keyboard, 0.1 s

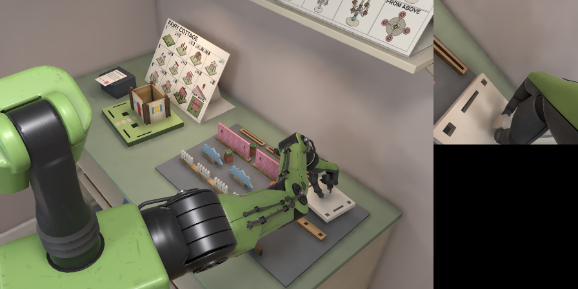R 342 952 915, 21 93 -30, 83 -1 55, 9, tips 15 30 124, 15 63 125, 7 45 63, -10 43 56. Base. Camera 1859, 1 64 77, 100 -1 0

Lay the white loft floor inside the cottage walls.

> a4 r16 w3 x9
